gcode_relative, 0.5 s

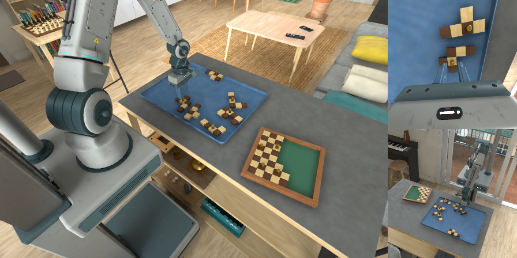R 483 76 55, 0 0 -100, -100 -6 0, 26. Base. Camera -40 -448 637, 50 44 -74, 64 -77 -3

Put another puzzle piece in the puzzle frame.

G91 G1 X-0.2 Y-0.7 Z-18.7
